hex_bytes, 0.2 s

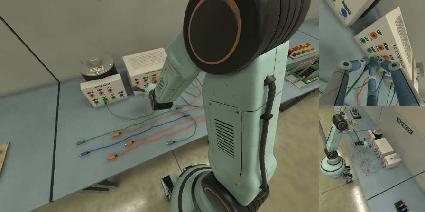R -62 526 486, -27 57 77, 71 -42 56, 9, tips 0 -15 146, 7 4 144, -12 7 147. Base. Head -22 55. Camera 670, 0 82 57, 100 0 0

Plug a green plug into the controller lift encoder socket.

7B469993382A8217F4FFF800800800800800800800800800800800800800800
